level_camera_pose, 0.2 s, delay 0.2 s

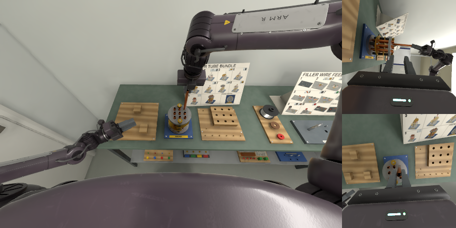R 82 399 405, 0 97 24, 100 0 -1, 13. L -196 512 289, 88 0 48, 0 -100 0, 28. Base. Head 0 56. Camera 1562, 0 83 56, 100 0 0
R520600351500597524600500499013 L451628322588500548500400500028 B500500500 E500500

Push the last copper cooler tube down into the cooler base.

R521602351500597524600500499008
